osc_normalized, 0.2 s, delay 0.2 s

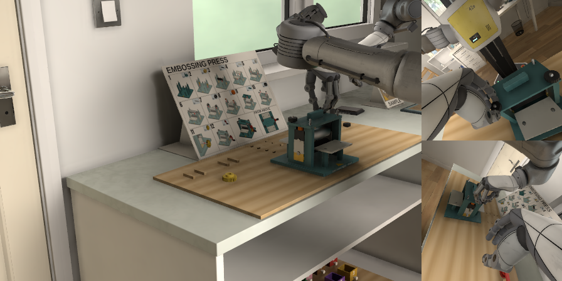R 566 -254 957, 0 1 -100, 50 86 0, 28, tips 15 29 134, 26 73 135, 7 73 135, -11 43 71. L 587 -53 912, 0 0 -100, 100 8 0, 12, tips 16 -35 134, 26 -66 136, 6 -61 134, -11 -46 63. Base. Camera -282 1229 1281, 69 -67 -29, -70 -71 -3

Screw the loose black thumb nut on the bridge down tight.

[0.002, 0.004, 0.000, 0.000, 0.000, 0.000, 0.45, 0.000, 0.000, 0.000, 0.000, 0.000, 0.000, 0.000, 0.000, 0.000, 0.000, 0.000, 0.000, 0.004, 0.009, 0.001, -0.001, -0.009, 0.611, 0.44, -0.009, 0.050, 0.003, -0.006, -0.034, 0.001, 0.006, -0.062, 0.007, 0.000, 0.005, 0.023, 0.000, 0.000, 0.000]
